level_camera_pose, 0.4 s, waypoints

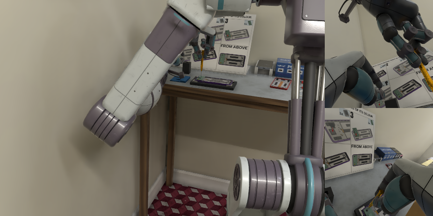R 183 317 1438, 8 99 15, 96 -12 25, 0, tips 22 46 153, 25 67 155, 9 56 78. L 97 348 1526, 44 36 82, 4 91 -42, 0, tips 22 -45 154, 25 -71 155, 9 -55 93. Base. Camera 1254, 1 37 93, 100 -3 0
R546579609508599515596488525000t500500500i500500500m500500500 L524587631544536582504591458000t500500500i500500500m500500500 B500500500

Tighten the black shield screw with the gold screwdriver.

R546580610510599513599489510000t504518494i503481493 L524587632544536582504591458001i500500501
